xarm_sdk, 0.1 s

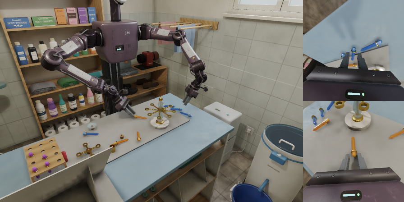R 430 -131 856, 53 44 -72, 64 -77 0, 24. L 569 215 887, -23 -35 -91, 84 -55 0, 24. Base. Camera 1290 -660 1521, -68 54 -49, 62 79 1
right.set_servo_cartesian([429.8, -130.9, 856.3, -179.8, -43.8, 39.7])
right.set_gripper_position(189)
left.set_servo_cartesian([569.2, 214.9, 886.6, 179.9, 24.6, 56.8])
left.set_gripper_position(189)
base.move(0.0, 0.0, 0.0)

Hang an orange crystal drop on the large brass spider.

right.set_servo_cartesian([434.2, -127.8, 848.7, -179.8, -43.9, 39.6])
left.set_servo_cartesian([569.1, 214.8, 886.6, 179.9, 24.6, 56.7])
